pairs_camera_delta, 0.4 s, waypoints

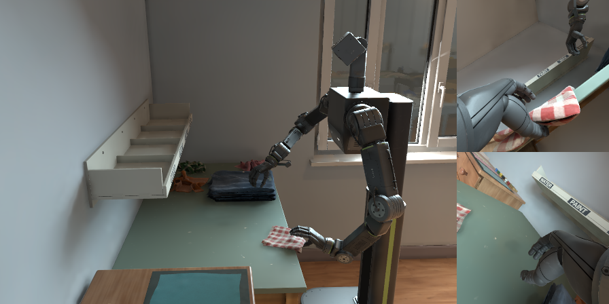R 140 156 1891, -25 96 10, -78 -14 -61, 30, tips 13 18 105, 18 61 105, 3 61 105, -10 61 102, -23 63 91. L 275 356 1657, -90 27 33, 35 91 21, 55, tips 12 -5 105, 18 -71 105, 3 -75 106, -10 -74 102, -24 -77 91. Base. Camera 867, -2 -95 -31

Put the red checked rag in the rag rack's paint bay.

R: position x=+0 y=+0 z=+0 grip=+1 thumb thumb_x=+0 thumb_y=+0 thumb_z=+0 index index_x=+0 index_y=+0 index_z=+0 ring ring_x=+0 ring_y=-1 ring_z=+0 little little_x=+0 little_y=+0 little_z=+0 | L: position x=+3 y=+4 z=+1 rotation rx=+0.0 ry=+0.0 rz=-0.1 grip=-12 thumb thumb_x=+0 thumb_y=-5 thumb_z=+0 index index_x=+0 index_y=+8 index_z=+0 middle middle_x=+0 middle_y=+8 middle_z=+0 ring ring_x=+0 ring_y=+8 ring_z=+0 little little_x=+0 little_y=+7 little_z=+0 | base forward=+0 left=+0 turn_left=+0.0
